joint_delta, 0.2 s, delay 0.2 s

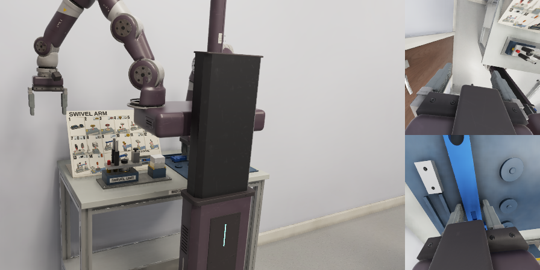R joints 3 60 38 66 0 17 86, 462 -212 22, 0 0 -100, -100 0 0, 48. L joints 54 26 0 120 0 34 -54, 269 474 312, 0 1 -100, 0 -100 -1, 94. Torso joints 852. Base. Camera -1060 650 551, 83 -52 -23, -51 -86 7

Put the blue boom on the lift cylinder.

R500502499498499501501474 B500500500
